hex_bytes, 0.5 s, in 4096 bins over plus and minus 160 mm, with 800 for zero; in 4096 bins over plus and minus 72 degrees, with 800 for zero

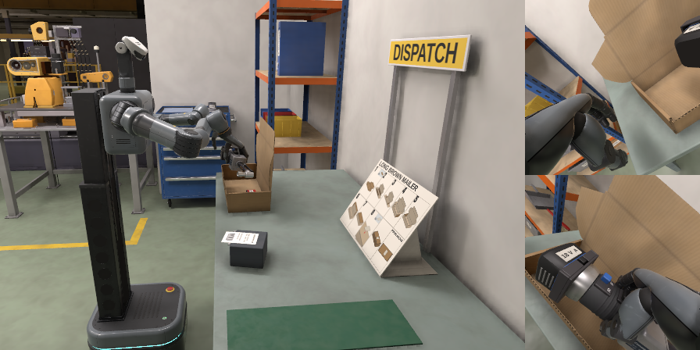R -134 498 1711, -13 99 -3, 93 14 35, 43, tips 17 20 123, 27 79 124, 6 80 125, -16 88 121. L -222 508 2025, 1 100 0, -98 1 -18, 52, tips 17 -12 124, 27 -81 124, 6 -81 125, -16 -81 121. Base. Camera 1522, 0 31 95, 100 -1 0

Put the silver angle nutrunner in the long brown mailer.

A7797286773B7F9916B63800800800800800800800800800800800800800800800800800800751800800800800800800800800800800800800800800800
